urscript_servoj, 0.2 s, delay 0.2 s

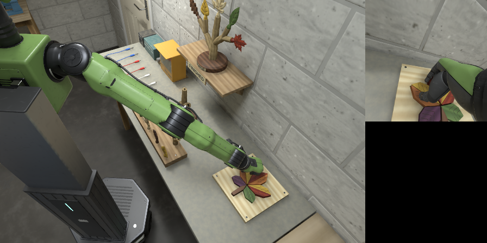R joints -53 62 40 8 134, 20 -778 49, 13 0 -99, 14 -99 2, 18, tips 15 24 124, 15 71 126, 6 44 74, -10 40 66. Torso joints 860. Base. Camera -502 -520 986, 64 4 -77, 7 -100 0
servoj([-0.9267, 1.0778, 0.6956, 0.1350, 2.3379])
rq_move(206)
set_thumb([0.015, 0.024, 0.124])
set_index([0.015, 0.071, 0.126])
set_middle([0.006, 0.044, 0.074])
set_ring([-0.010, 0.040, 0.066])
set_torso([0.860])
set_base([0.000, 0.000, 0.0000])

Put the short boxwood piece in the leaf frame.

servoj([-0.9250, 1.0765, 0.6949, 0.1354, 2.3359])
rq_move(205)
set_index([0.015, 0.070, 0.126])
set_torso([0.883])
set_base([0.000, 0.000, -0.0001])
